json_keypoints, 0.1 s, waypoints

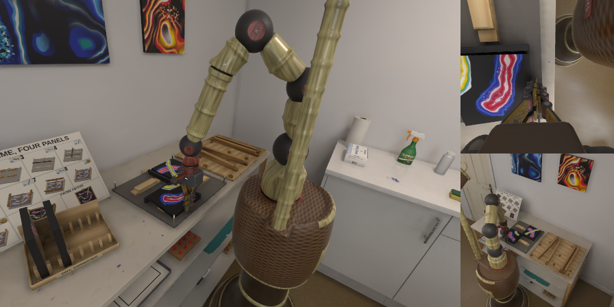R 340 191 898, -1 0 -100, -100 1 1, 0. Base. Camera -115 752 1515, 42 -79 -45, -86 -51 10
{"arm": {"points": [341.4, 190.7, 1018.0, 350.4, 190.4, 897.9, 330.5, 190.6, 898.0]}, "base": [0.0, 0.0, 0.000]}

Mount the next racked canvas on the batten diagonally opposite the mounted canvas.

{"arm": {"points": [335.6, 188.0, 1027.1, 345.1, 187.7, 907.0, 324.7, 187.9, 907.2]}, "base": [0.1, 0.3, 0.000]}
